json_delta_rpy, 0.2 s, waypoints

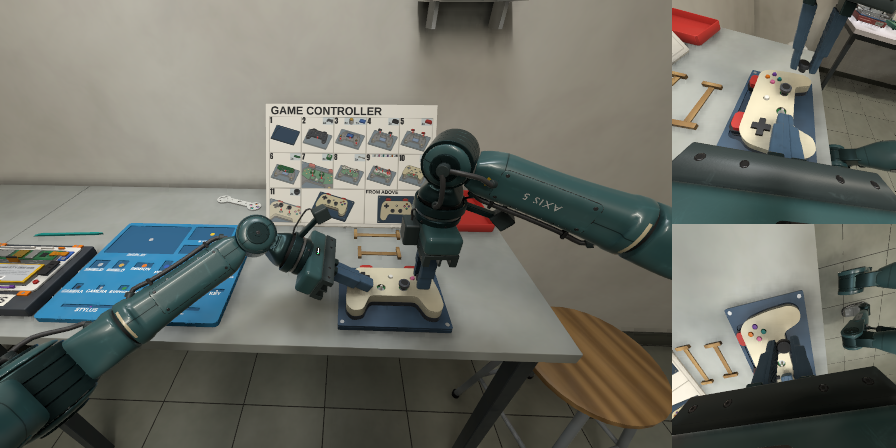R 471 -144 92, 1 0 -100, -100 4 -1, 19. L 489 -52 54, -3 -87 -49, -100 4 -1, 0. Base. Head 0 36. Camera 116 0 450, 81 0 -58, 0 -100 0

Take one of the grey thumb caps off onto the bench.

{"right": {"position": {"x": -9.0, "y": -31.5, "z": -2.8}, "rotation": {"roll": -0.1, "pitch": 0.3, "yaw": 0.0}, "grip": 0.10}, "left": {"position": {"x": -0.5, "y": 0.6, "z": -7.7}, "rotation": {"roll": 1.0, "pitch": 0.4, "yaw": -0.1}}}
